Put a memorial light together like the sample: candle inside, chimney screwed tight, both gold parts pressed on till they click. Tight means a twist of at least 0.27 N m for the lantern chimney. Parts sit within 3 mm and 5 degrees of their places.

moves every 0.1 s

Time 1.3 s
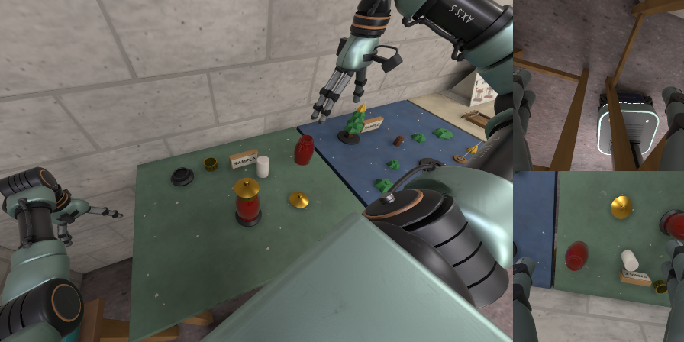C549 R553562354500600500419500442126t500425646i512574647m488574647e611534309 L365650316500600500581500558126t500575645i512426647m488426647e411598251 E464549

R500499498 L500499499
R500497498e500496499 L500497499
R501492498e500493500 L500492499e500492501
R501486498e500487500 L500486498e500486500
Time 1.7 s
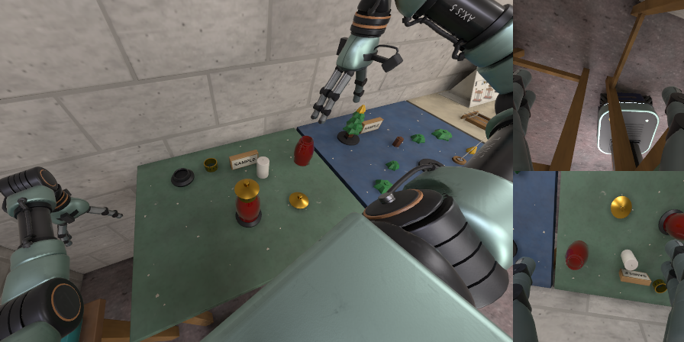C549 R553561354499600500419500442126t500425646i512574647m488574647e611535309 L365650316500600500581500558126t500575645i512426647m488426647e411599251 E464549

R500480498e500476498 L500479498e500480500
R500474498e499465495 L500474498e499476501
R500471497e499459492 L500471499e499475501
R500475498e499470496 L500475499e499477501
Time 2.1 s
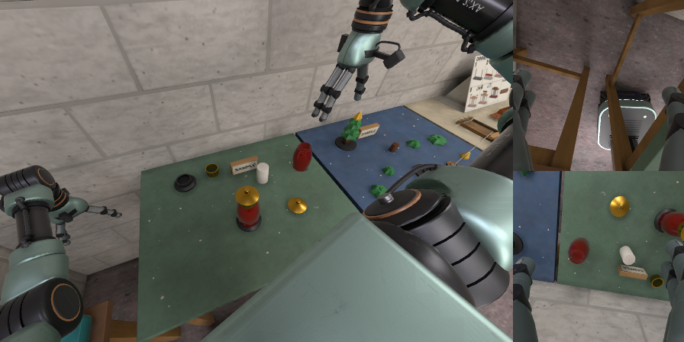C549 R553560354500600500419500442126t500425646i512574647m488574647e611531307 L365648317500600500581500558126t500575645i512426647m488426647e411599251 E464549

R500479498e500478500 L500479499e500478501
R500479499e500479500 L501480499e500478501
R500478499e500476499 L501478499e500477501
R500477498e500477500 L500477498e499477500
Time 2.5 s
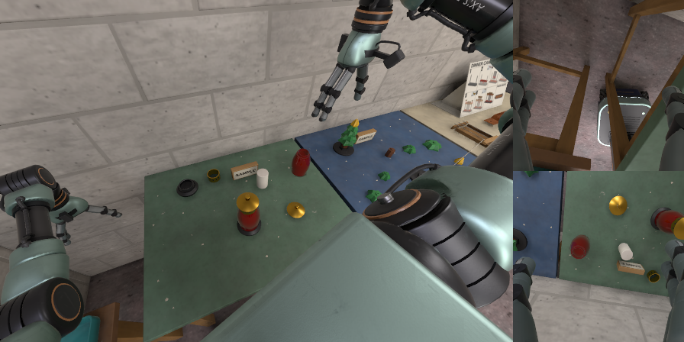C549 R553560354500600500419500442126t500425646i512574647m488574647e611531307 L365648316500600500581500558126t500575645i512426647m488426647e411599251 E464549

R500476497e499476499 L500477498e499477500
R500478497e500478500 L500478498e499477501
R500479498e500478500 L500478498e499477501
R501478499e500478500 L500478499e499477501
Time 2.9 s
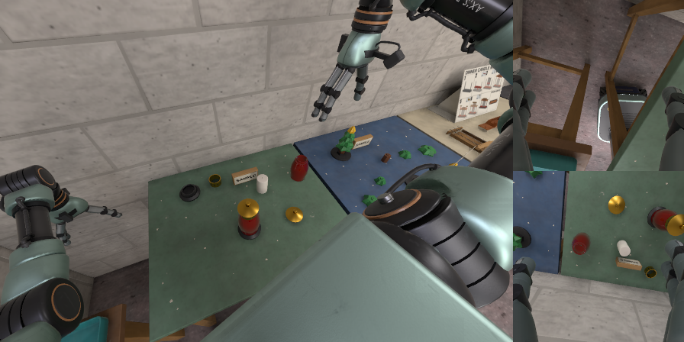C549 R553560354500600500419500442126t500425646i512574647m488574647e611531307 L365648316500600500581500558126t500575645i512426647m488426647e411599251 E464549

R501479498e500478500 L500479499e499478501
R500480498e500482502 L500480499e499478501
R500485497e500495508 L500484498e500478500
R500492498e500501507 L500492498e500486500
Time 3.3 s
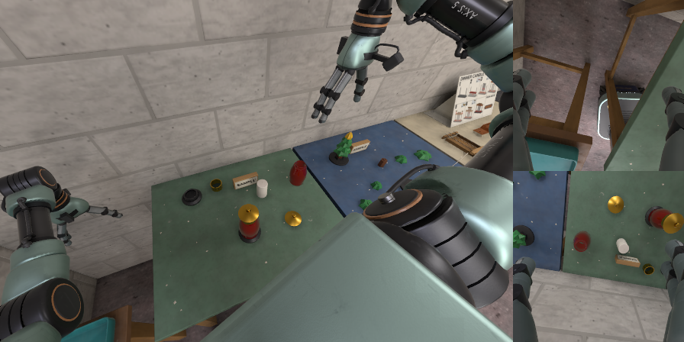C549 R553561354500600500419500442126t500425646i512574647m488574647e611533309 L365649317500600500581500558126t500575645i512426647m488426647e411598251 E464549

Re500500502
hold
hold
hold
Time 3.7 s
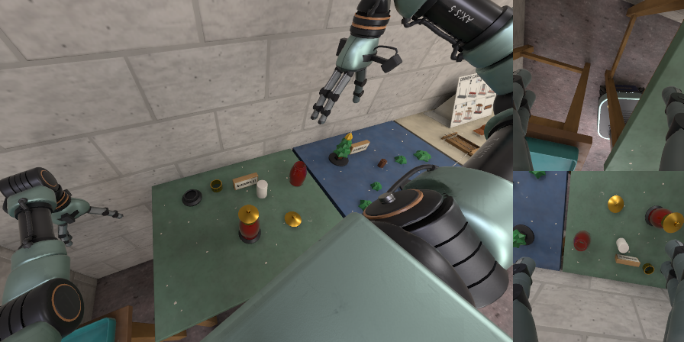C549 R553562354499600500419500442126t500425646i512574647m488574647e611535309 L365650316500600500582500558126t500575645i512426647m488426647e411598251 E464549

L495497492500498500500t500498500i500502500m500502500
L490496484500497500500t500490500i500510500m500510500
L484494475500495500500t500488500i500512500m500512500
L479492469500493500500t500489500i500511500m500511500
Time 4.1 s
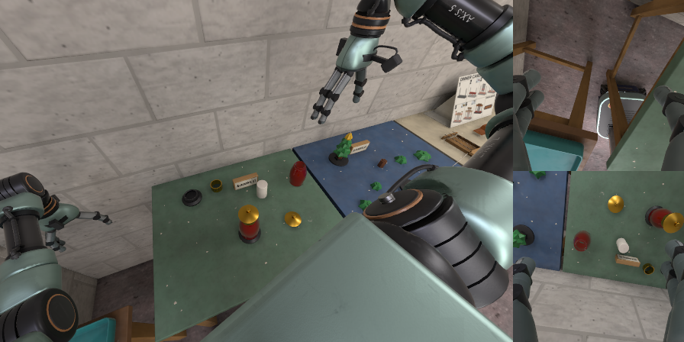C549 R553562354499600500419499442126t500425646i512574647m488574647e611534309 L360649309500600500578500562111t500565646i512437647m488437647e409601247 E464549

L474492464501491500500t500492500i500511500m500511500
L473492462500491500500t500494500i500504500m500504500
L474492463500491499500t500495500i500504500m500504500
L477492470500493500500t500496500i500499500m500499500
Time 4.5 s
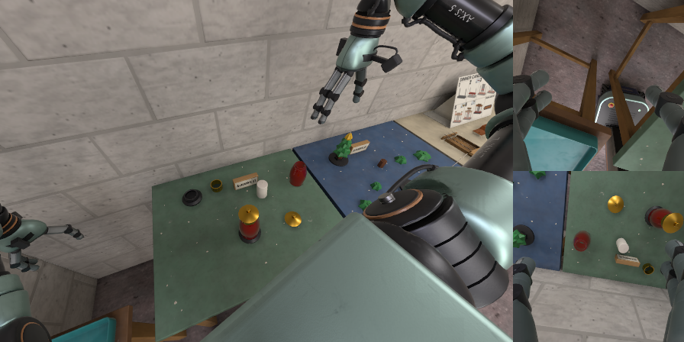C549 R553562354500600500419500442126t500425646i512574647m488574647e611534309 L349646295500600500569500572097t500557646i512443647m488443647e402604238 E464549

L483494477500495500500t500499501i500506500m500506500
L490496486500497500500t500501500i500503500m500503500
L495497492500498500500t500499500i500500499m500500499
Lt500489500i500507501m500507501
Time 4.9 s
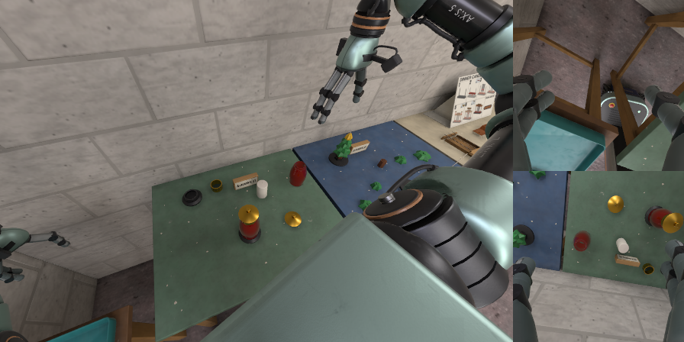C549 R553562354500600500419500442126t500425646i512574647m488574647e611534309 L345644290500600500567500575093t500557646i512446647m488446647e399604233 E464549

Lt500498499i500501500m500501500
Lt500495500i500506501m500506501
Lt500504499i500498499m500498499
hold
hold
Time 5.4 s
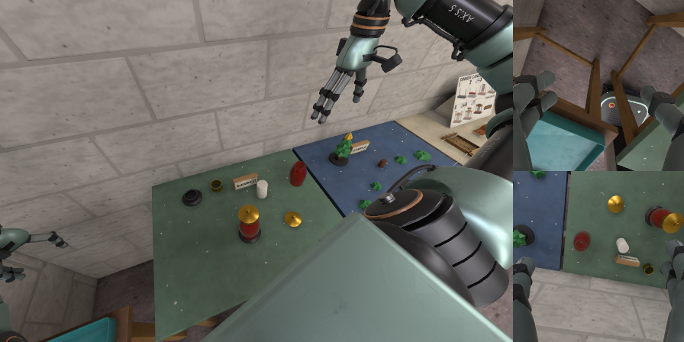C549 R553562354500600500419500442126t500425646i512574647m488574647e611534309 L345644290500600500566500575086t500552646i512449647m488449647e398604233 E464549

L500499498t500501500
hold
hold
B499498496
B495493485
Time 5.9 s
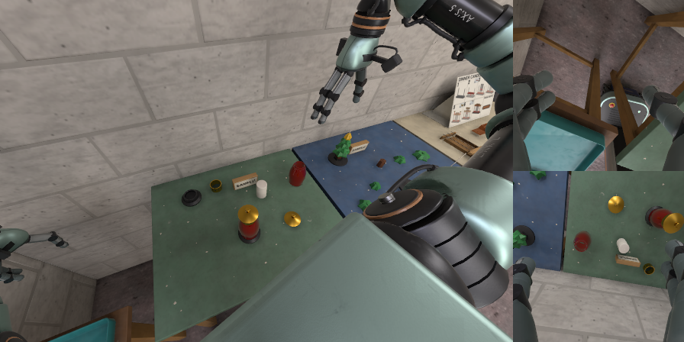C549 R553561354500600500419500442126t500425646i512574647m488574647e611534310 L345645290500600500566500575090t500554646i512447646m488447646e399604233 E464549

B489486469
B483480453
B478474441
L506495499 B475471433
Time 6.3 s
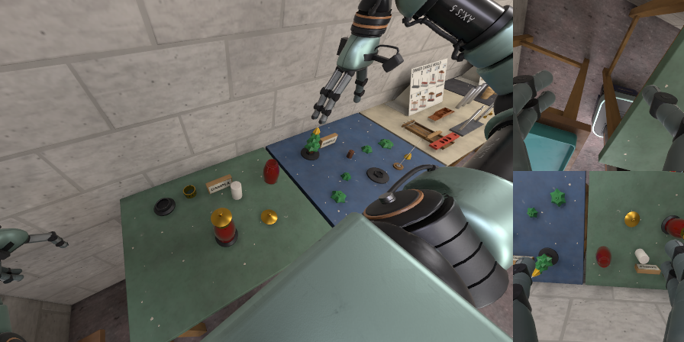C549 R553561353500600500419500442126t500425646i512574647m488574647e613535309 L346645290500600500567500575090t500554646i512447646m488447646e400604232 E464549

B473469429
B473469427
B476472434
B479476441
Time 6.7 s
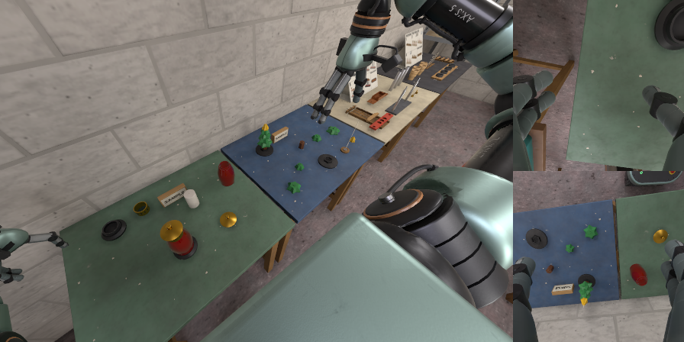C549 R553562354499600500419499442126t500425646i512574647m488574647e610534309 L345644290500600500566500575090t500554646i512447646m488447646e397604233 E464549

B483480453
B489486468
B496494485
B501496489
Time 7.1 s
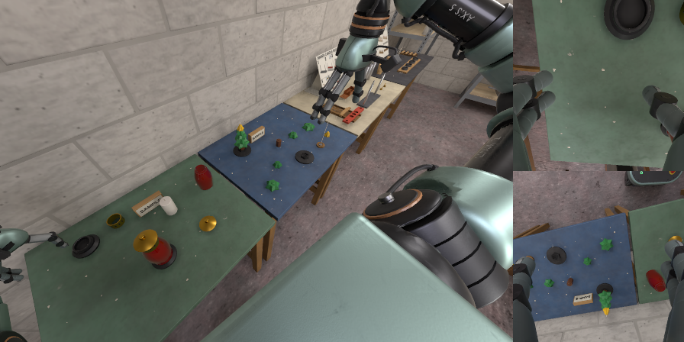C549 R552562354499600500419499442126t500425646i512574647m488574647e609534309 L344644290500600500566500575090t500554646i512447646m488447646e396604233 E464549

B505492480
B507484464
B509477448
B511472438
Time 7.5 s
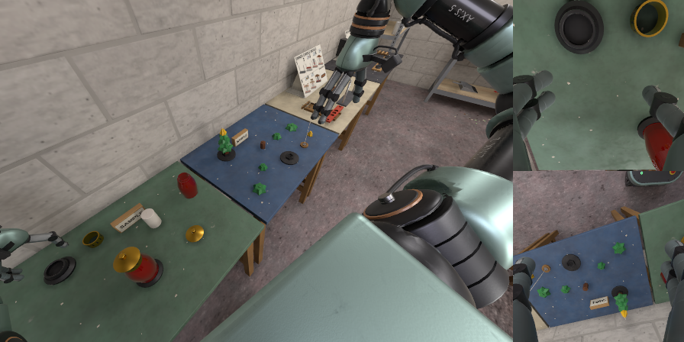C549 R553561354500600500419500442126t500425646i512574647m488574647e614534310 L346645290501600500566499575090t500554646i512447646m488447646e401604234 E464549

B512469431
B512468428
B511469429
B510473437
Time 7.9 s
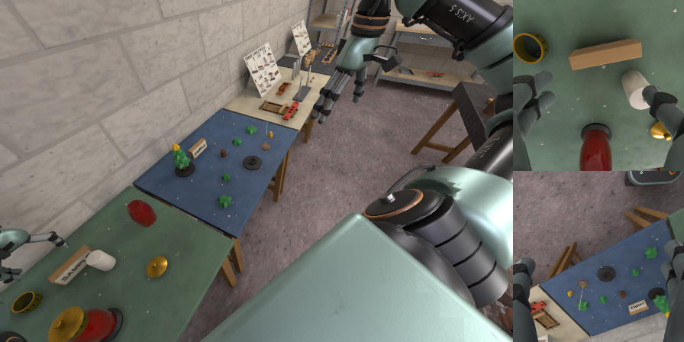C549 R553562354499600500419499442126t500425646i512574647m488574647e611534308 L345644290500600500566500575090t500554646i512447646m488447646e398604232 E464549

B509477446
B507482459
B504490476
hold
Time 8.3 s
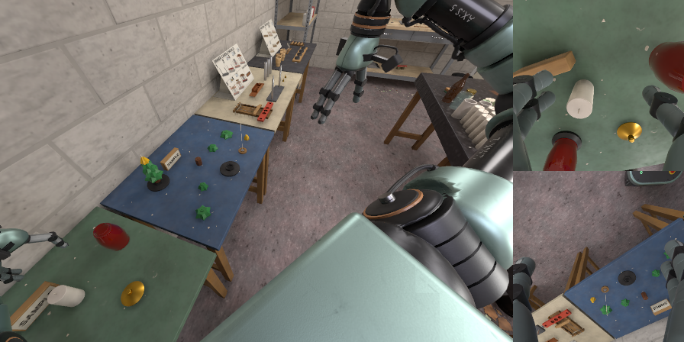C549 R552562353499600500419499442126t500425646i512574647m488574647e610534308 L345644289500600499566501575090t500554646i512447646m488447646e397604231 E464549

hold
hold
hold
hold
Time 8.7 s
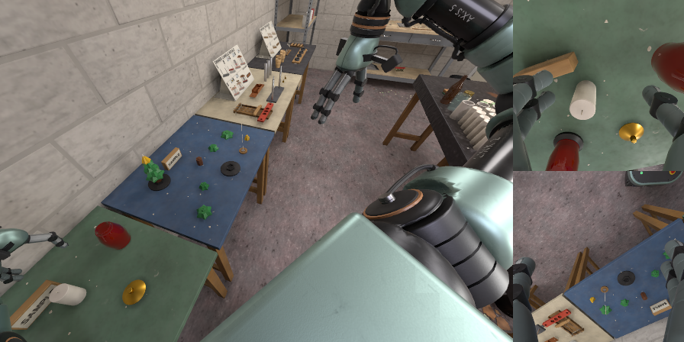C549 R553561354500600500419500442126t500425646i512574647m488574647e612534310 L345644290500600500566500575090t500554646i512447646m488447646e399604234 E464549

hold
hold
hold
hold
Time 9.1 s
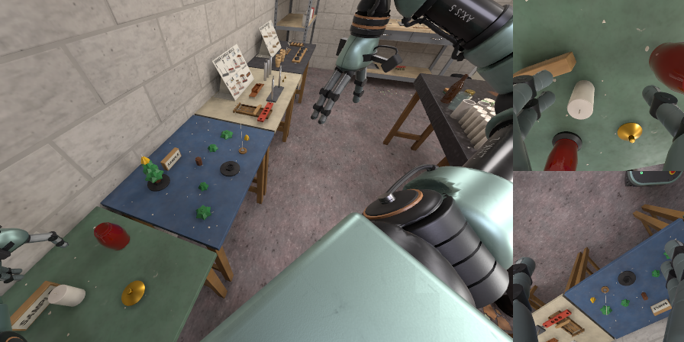C549 R553562354500600500419499442126t500425646i512574647m488574647e611534309 L345644290500600500566500575090t500554646i512447646m488447646e398604233 E464549

hold
hold
E511500
E533499
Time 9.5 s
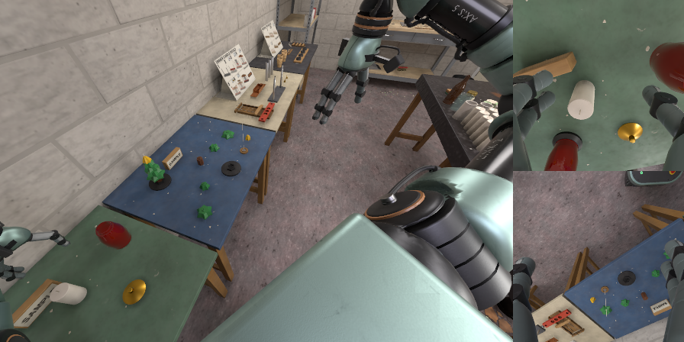C549 R555562353500600500418500443126t500425646i512574647m488574647e613534307 L346644293500600500568500573090t500554646i512447646m488447646e398604235 E465549

E564498
E596498
E624497
E646496
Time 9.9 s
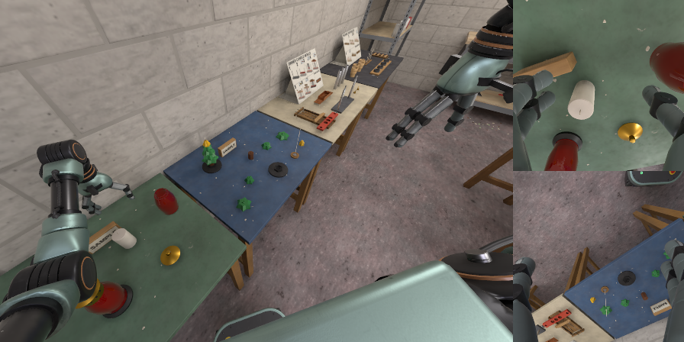C549 R599562322500600500402500480126t500425646i512574647m488574647e635534258 L383644347500600500591500542090t500554646i512447646m488447646e409604274 E488548

E660496
E663496
E657496
E640497
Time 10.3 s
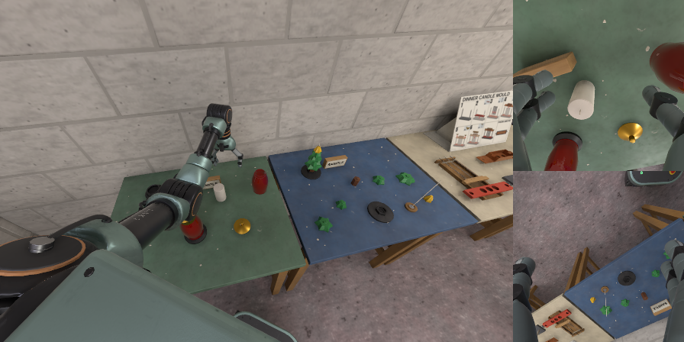C548 R636562240500600500411500545126t500425646i512574647m488574647e624535167 L484645394500600500597500476090t500554646i512447646m488447646e458605321 E527547

E615497
E583498
E548499
hold
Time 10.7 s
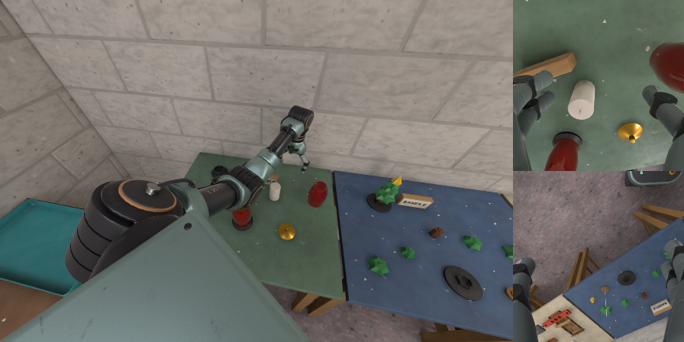C547 R633562194500600500431500572126t500425646i512574647m488574647e597535130 L540645391500600500583500445090t500554646i512447646m488447646e491605330 E546547

hold
hold
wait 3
R498499499
R498496499e500495500 L499495500e501495500
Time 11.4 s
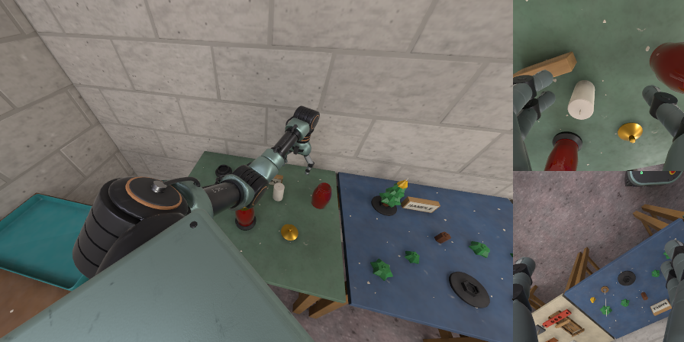C547 R632562190500600500433500574126t500425646i512574647m488574647e594535127 L544645389500600500582500443090t500554646i512447646m488447646e494605330 E547547

R498492499e500491500 L499492500e501492500
R498492499e500491500 L499491500e501491500
Re500495500 L498496499
hold
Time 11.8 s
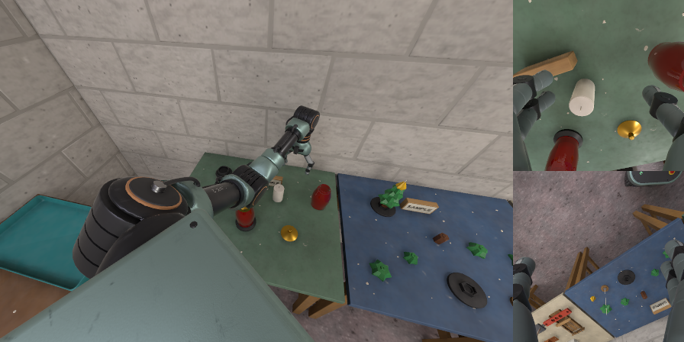C547 R632562190500600500433500574126t500425646i512574647m488574647e594535127 L544645390500600500582500443090t500554646i512447646m488447646e494605330 E547547

hold
hold
L493502495500498500500
L485505489500496500500
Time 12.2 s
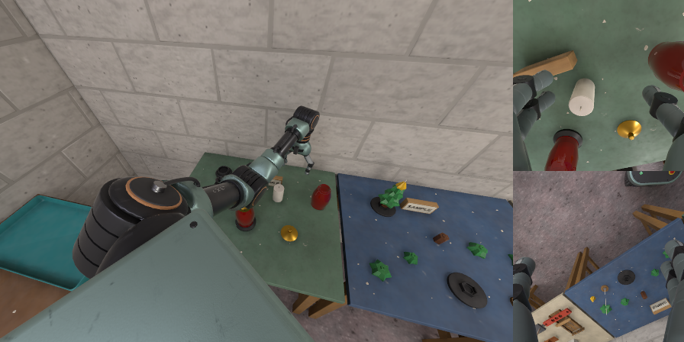C547 R632562190500600500433500574126t500425646i512574647m488574647e594535127 L544645389500600500582500443090t500554646i512447646m488447646e493606330 E547547

L476511482500493500500
L472513478500491499500
L469515476500490499500
R498499499 L472513479500491500500
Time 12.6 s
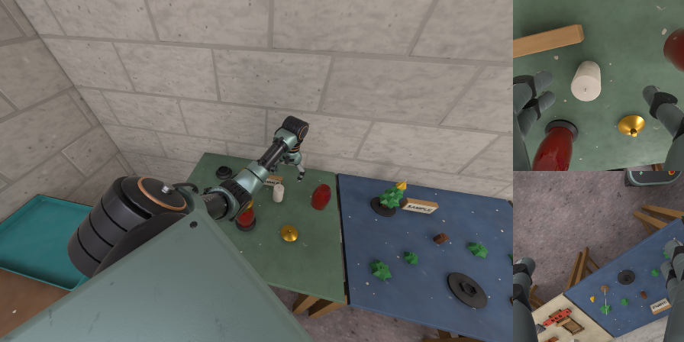C547 R632562190500600500433500574126t500425646i512574647m488574647e594535127 L533650381501600501589500454090t500554646i512447646m488447646e480616325 E547547

L479510484499493500500
L486506489499496500500
L493503495
L497501498
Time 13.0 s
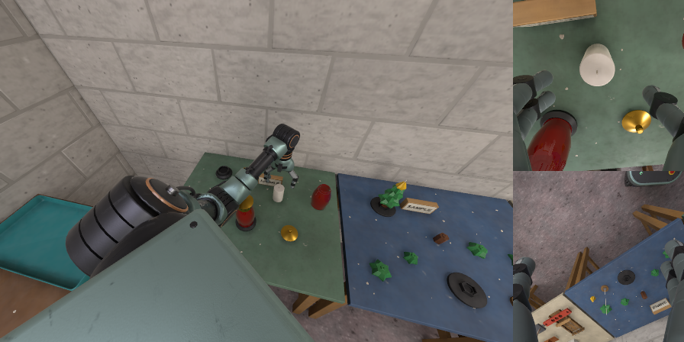C547 R632562191500600500433500574126t500425646i512574647m488574647e594535127 L527654376501600500592500460090t500554646i512447646m488447646e472620322 E547547

hold
hold
L500507502t500491500i500509500m500509500
L501517504t500496500i500503500m500503500
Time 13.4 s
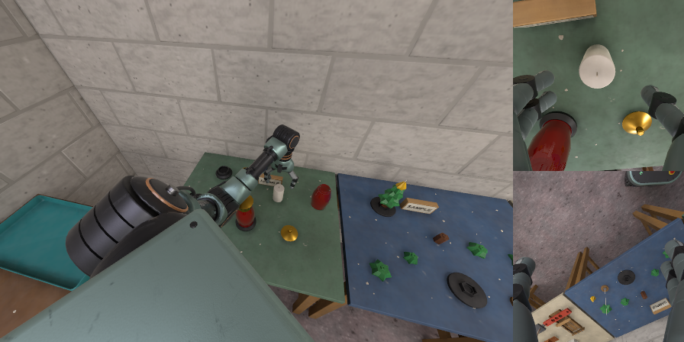C547 R632562190500600500433500574126t500425646i512574647m488574647e594535127 L527656376500600500591499460083t500550646i512451646m488451646e473620322 E547547

L501526504t500487500i500509501m500509501
L500531503t500496500i500506500m500506500
L499528501t500495500
L498521500t500502500i500503500m500503500
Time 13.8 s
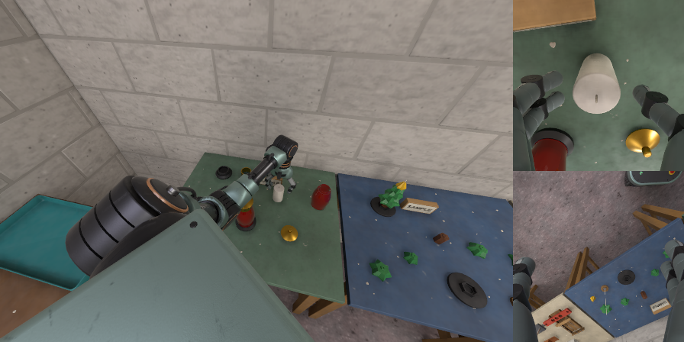C547 R632562190500600500433500574126t500425646i512574647m488574647e594535127 L528668377500600500591500460070t500544646i512457646m488457646e474621320 E547547

L498516499t500501500i500502500m500502500
L498512499t500499500
L499507499t500491499i500507500m500507500
L499502500t500498500i500501500m500501500
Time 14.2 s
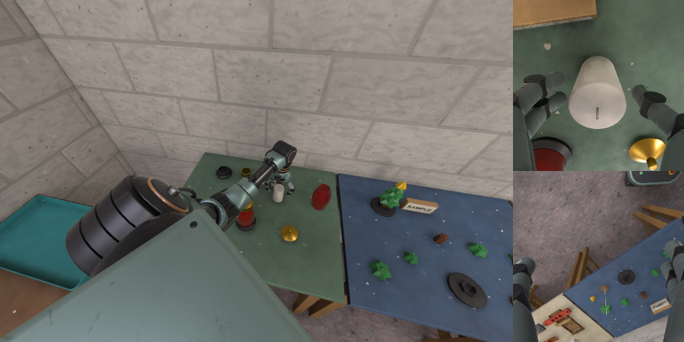C547 R632562191500600500433500574126t500425646i512574647m488574647e594535127 L527672377500600500591500460063t500541645i512461647m488461647e473622318 E547547

Li500499500m500499500
hold
Lt500495500i500505500m500505500
Lt500488500i500512500m500512500
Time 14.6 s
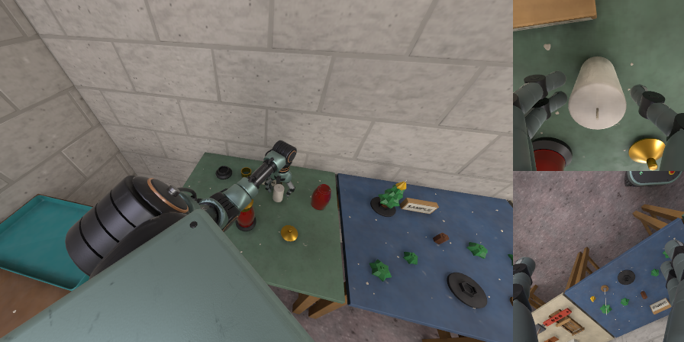C547 R632562190500600500433500574126t500425646i512574647m488574647e594535127 L527672377500600500591500460061t500540646i512461647m488461647e473622318 E547547

Lt500488500i500512500m500512500
Lt500488500i500512500m500512500
Lt500493498i500505499m500505499
Lt500485495i500511497m500511497
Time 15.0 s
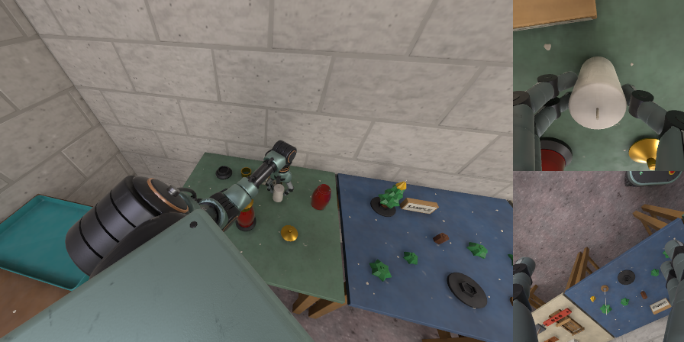C547 R632562190500600500433500574126t500425646i512574647m488574647e594535127 L527672377500600500591500460041t500530646i512471647m488471647e473622318 E547547

Lt500476491i500518495m500518495
Lt500475491i500520494m500520494
L499498499500499500500t500475491i500521494m500521494
L499492500500497500500
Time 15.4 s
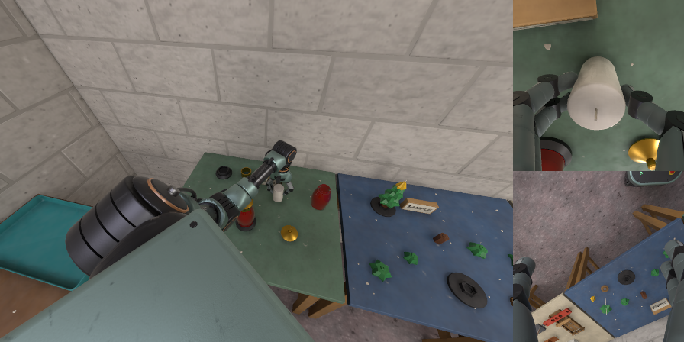C547 R632562190500600500433500574126t500425646i512574647m488574647e594535127 L527672377500600500592500461039t500528645i512472646m488472646e473622318 E547547

L497485501500495500500i500520494
L486479505500490500500
L474478508500486500500
L461483511500484499500
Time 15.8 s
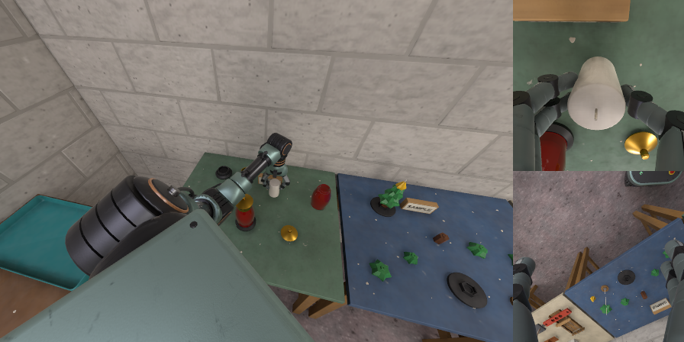C547 R632562190500600500433500574126t500425646i512574647m488574647e594535127 L520664380501600500597500475039t500528645i512472646m488472646e468620321 E547547

L452488513500483499500
L448493515500482500500
L449495516499483500500
L450495519499483500500
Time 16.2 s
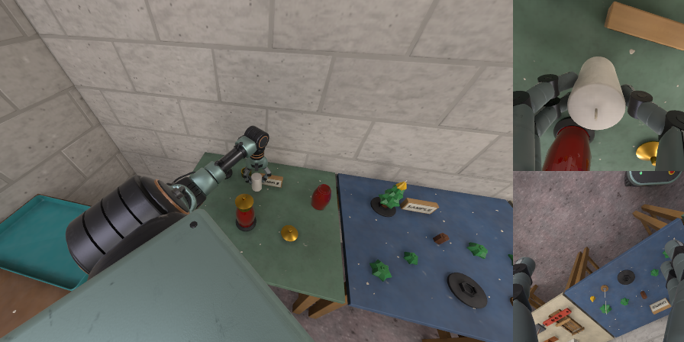C547 R632562190500600500433500574126t500425646i512574647m488574647e595535127 L502662385501600500600499497038t500528645i512472646m488472646e448614327 E547547

L452494523500483500500
L454495526500482500500
L455496528500482500500
L455497531500482500500
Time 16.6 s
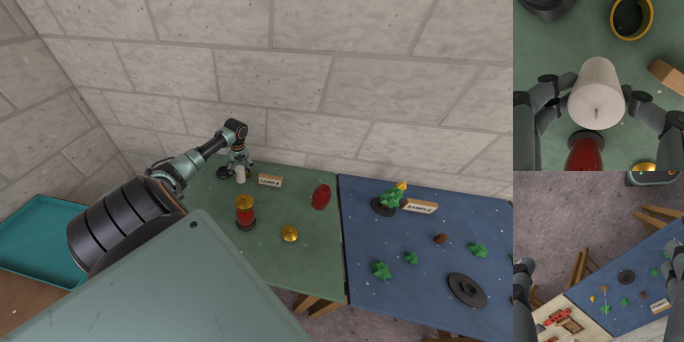C547 R632562191500600500433500574126t500425646i512574647m488574647e595535127 L481660398501600500597499526038t500528645i512472646m488472646e435603332 E547547

L458497533500483500500
L461498534500483500500
L464498534500484500500
L470499529501487501500
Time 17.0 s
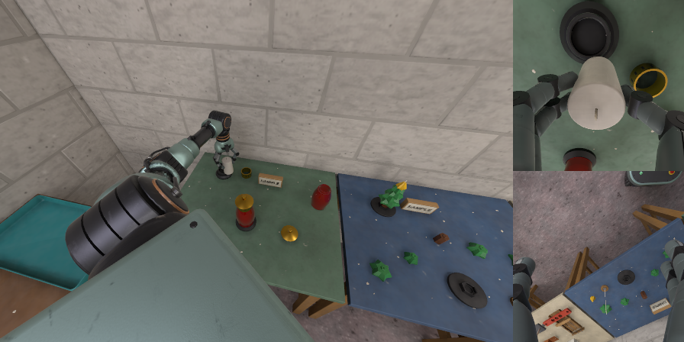C547 R632562191500600500433500574126t500425646i512574647m488574647e595535127 L467660411502600499589499546038t500528645i512472646m488472646e436597337 E547547

L478499521501491501500
L486498513501494501500
L492498507500496500500
hold
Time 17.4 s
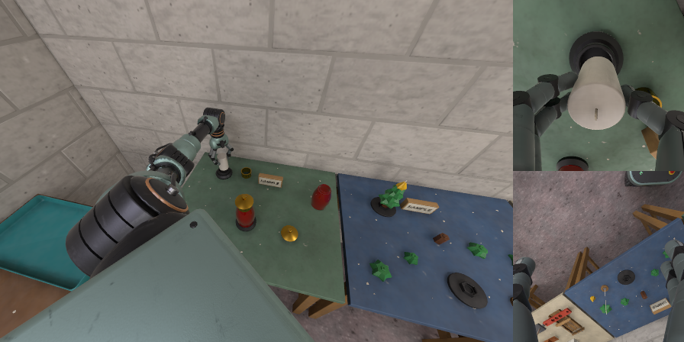C547 R632562190500600500433500574126t500425646i512574647m488574647e595535127 L459660418501600499583499556038t500528645i512472646m488472646e441595340 E547547

hold
L499498499501500501500
hold
hold
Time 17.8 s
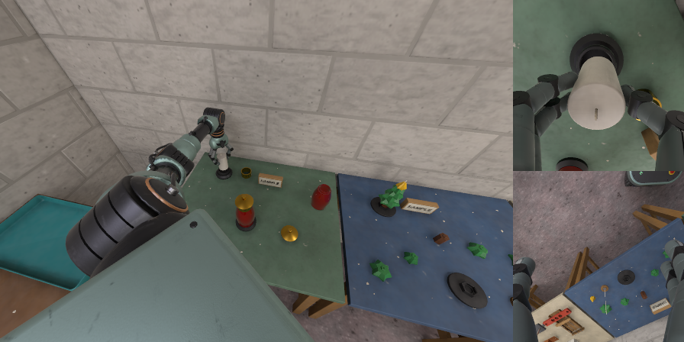C547 R632562190500600500433500574126t500425646i512574647m488574647e595535127 L459660418500600500583500556038t500528645i512472646m488472646e441595340 E547547

hold
hold
hold
L501498499
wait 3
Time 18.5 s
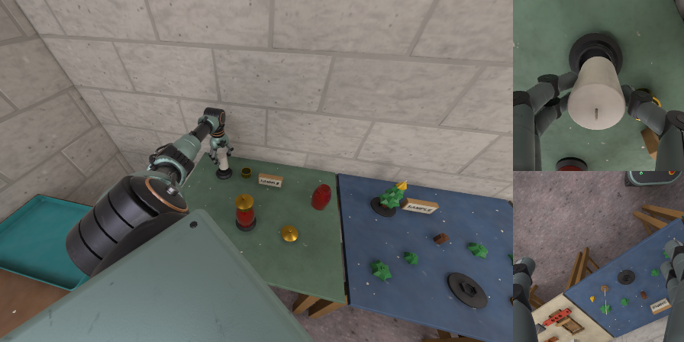C547 R632562190500600500433500574126t500425646i512574647m488574647e595535127 L460660418500600500583499556038t500528645i512472646m488472646e441595340 E547547

L498506499500500501500
L496513500500500502500
L497515500
L499512499500500501500
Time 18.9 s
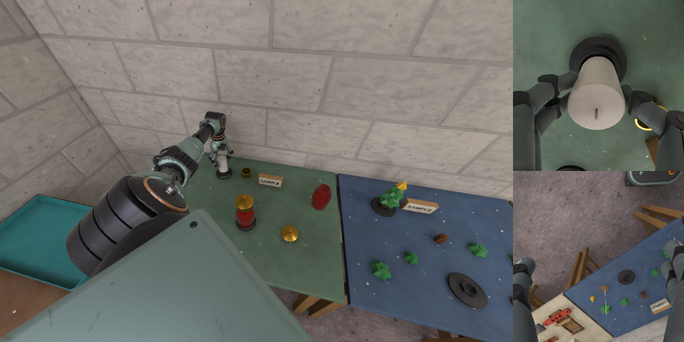C547 R632562190500600500433500574126t500425646i512574647m488574647e595535127 L459665418499600500583501556038t500528645i512472646m488472646e444596341 E547547

L500509499
L500507499
hold
hold
